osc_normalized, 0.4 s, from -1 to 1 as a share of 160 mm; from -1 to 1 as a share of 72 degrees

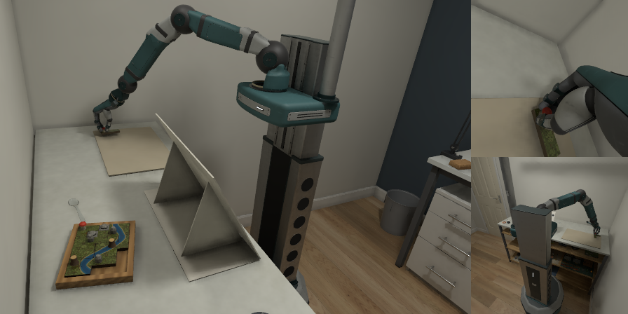R 568 -453 43, 0 0 -100, 73 -68 0, 6, tips 15 33 124, 22 55 126, 4 55 125. Base. Camera 758 982 584, -47 -78 -42, -87 48 10

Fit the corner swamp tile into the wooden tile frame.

[-0.001, 0.009, 0.107, 0.000, 0.000, 0.000, 1.00, 0.000, 0.000, 0.000, -0.002, 0.007, 0.001, 0.000, 0.000, 0.000, 0.000, 0.000, 0.000]
